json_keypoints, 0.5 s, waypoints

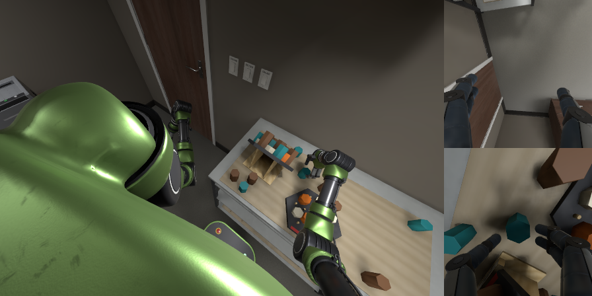R 655 -106 94, 0 0 -100, -83 -55 0, 56, tips 0 -37 146, 12 36 147, -12 36 147. L 389 622 87, 15 19 -97, -98 18 -11, 126, tips 0 75 145, 12 -74 147, -12 -74 147. Base. Camera 89 45 849, 42 34 -84, 62 -78 0
{"right": {"points": [655.2, -105.6, 213.8, 686.7, -84.8, 93.7, 623.3, -126.6, 93.9], "thumb": [0.0, -37.0, 145.6], "index": [11.5, 36.0, 146.6], "middle": [-11.5, 36.0, 146.8]}, "left": {"points": [371.4, 599.5, 203.8, 317.6, 634.9, 79.0, 460.4, 608.8, 95.5], "thumb": [0.0, 75.2, 145.4], "index": [11.5, -74.1, 146.5], "middle": [-11.5, -74.1, 146.5]}, "base": [0.0, 0.0, 0.000]}

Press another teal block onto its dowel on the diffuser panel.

{"right": {"points": [655.7, -105.9, 194.0, 687.5, -84.9, 74.0, 623.8, -127.0, 74.1], "thumb": [0.0, -37.1, 145.8], "index": [11.5, 36.4, 146.6], "middle": [-11.5, 36.4, 146.8]}, "left": {"points": [371.4, 599.2, 203.8, 317.6, 634.8, 79.0, 460.4, 608.7, 95.5]}, "base": [-0.1, 0.0, 0.000]}
